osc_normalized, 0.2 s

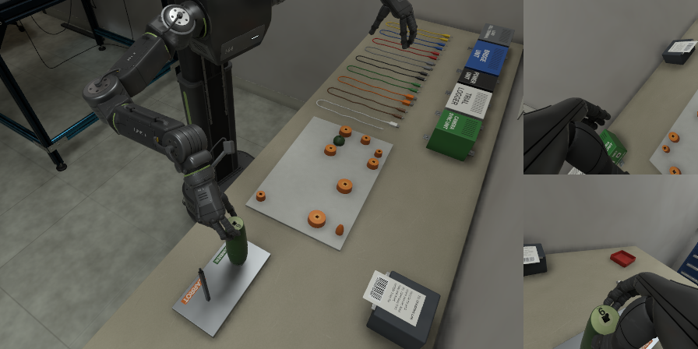R 599 -482 176, 31 32 -90, 74 -67 1, 36, tips 11 14 105, 20 62 105, 6 63 106, -9 36 47, -18 35 43. L 566 107 371, 0 0 -100, -100 0 0, 81, tips 13 10 103, 18 -89 104, 3 -90 105, -11 -90 102, -24 -88 86. Base. Camera 951 -752 828, -47 47 -75, 71 70 0

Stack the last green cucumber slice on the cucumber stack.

[0.000, 0.000, 0.000, 0.000, 0.000, 0.000, 0.06, 0.000, -0.031, 0.003, 0.004, 0.021, 0.003, 0.000, 0.024, 0.003, 0.008, -0.002, 0.001, 0.000, 0.000, 0.000, 0.000, 0.000, 0.000, 0.000, 0.000, 0.000, -1.00, 0.000, 0.000, 0.000, 0.000, 0.000, 0.000, 0.000, 0.000, 0.000, 0.000, 0.000, 0.000, 0.000, 0.000, 0.000, 0.000, 0.000, 0.000]
